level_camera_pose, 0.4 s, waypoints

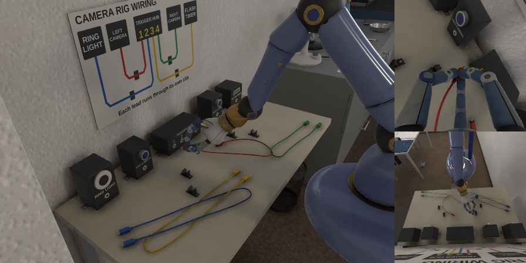R -54 586 827, -77 63 14, 9 -11 99, 6, tips 0 -12 144, 6 2 142, -11 8 145. Base. Camera 1456, -2 54 84, 100 5 0
R486646457423563514509489599006t500500500i500500500m500500500 B500500500

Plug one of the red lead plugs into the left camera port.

R468649445419555523530504595000t499513493i496498497m513485490
